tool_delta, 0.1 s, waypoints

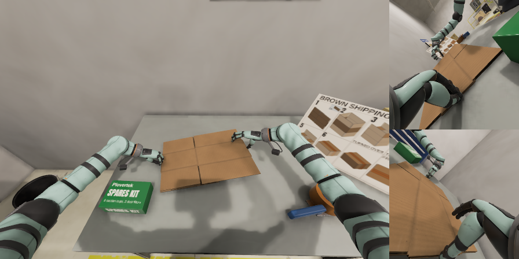R 225 483 445, -35 92 17, -84 -39 38, 72, tips 2 -8 102, 18 75 106, 3 76 105. L -171 551 376, 30 95 5, -95 30 -12, 0, tips 11 -37 103, 18 -37 103, 4 -37 104. Base. Head 0 33. Camera 564, 0 66 75, 100 0 0

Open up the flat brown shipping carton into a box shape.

R504510492495501500483t520520502i500501500m500501500 L501500502504500500501t502496499i499503498m500499500 B500501500 E501500
